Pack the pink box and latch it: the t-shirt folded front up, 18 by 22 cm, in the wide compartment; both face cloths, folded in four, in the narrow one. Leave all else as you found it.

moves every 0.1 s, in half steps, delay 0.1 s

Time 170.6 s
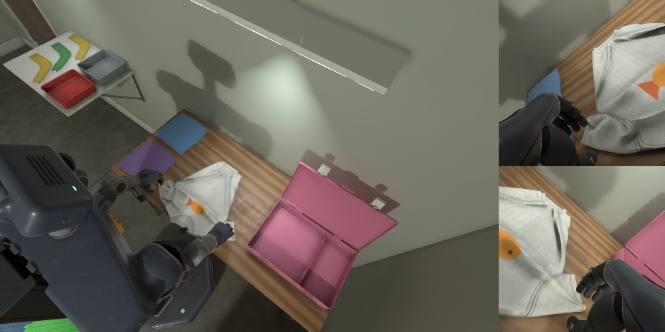C561 R482769314502600502559497581037t515521624i521572626m504572625r487573622l473575610e413731237 L407769370502600503440503420036t515479624i521428626m504428626r487427622l473425609e355730280

hold
R500500500
hold
hold
R498500501500498500500 L501500497500502500500
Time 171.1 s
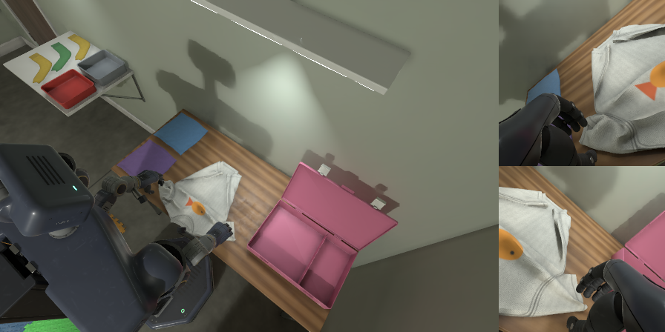C561 R481769314502600502559497580037t515521624i521572626m504572625r487573622l473575610e412730237 L407769370502600503440503420036t515479624i521428626m504428626r487427622l473425609e355729280

R496500501500494500500 L503500497500506500500
R494502502500488500500 L505502496500512500500
R492506503500482500500 L506506494500518500500
R492512503500476500500 L509512490500524500500
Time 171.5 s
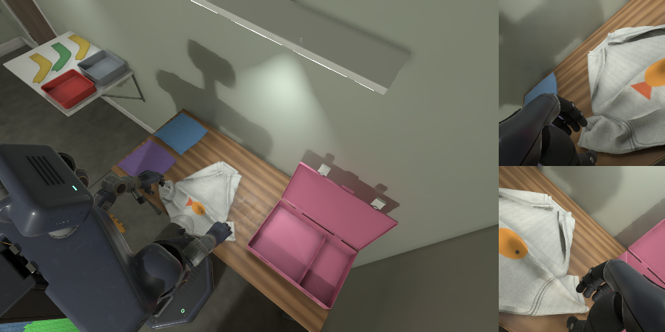C561 R480770315502600502556497583037t515521624i521572626m504572625r487573622l473575610e414730236 L408769369502600503436503423036t515479624i521428626m504428626r487427622l473425609e354729281

R491516505500470500500 L509518490500530500500
R491522505500468500500 L510522492500532500500
R493526505500468500500 L509526495500532500500
R495530504500468500500 L506532494500532500500
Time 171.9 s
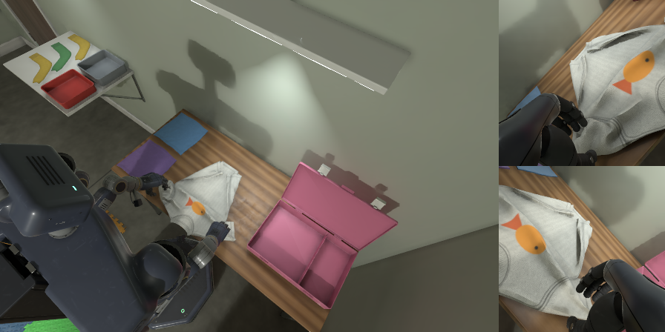C561 R478774316501600502534497594037t515521624i521572626m504572625r487573622l473575610e419732233 L410774367502600502420503441036t515479624i521428626m504428626r487427622l473425609e349732285

R494534502500468500500 L504534494500532500500
R496540501500474500500 L503538497500526500500
R496542501500482500500 L503542497500518500500
R498538501500488500500 L501540497500512500500
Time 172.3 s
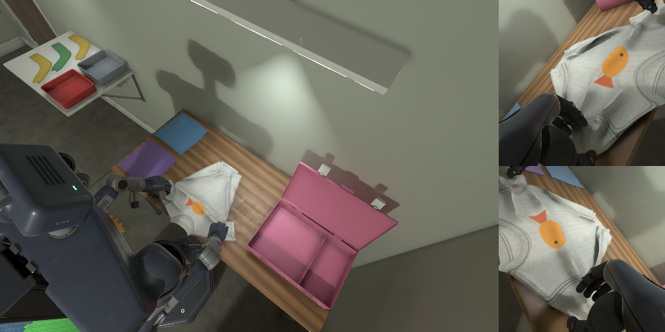C561 R477782316501600502513498599037t515521624i521572626m504572625r487573622l473575610e425735231 L411782366503600502409503459036t515479624i521428626m504428626r487427622l473425609e346735291

R500534500500494500500 L500532500
R500524500 L501522502500502500500
R500514500 L500514500
R500506500
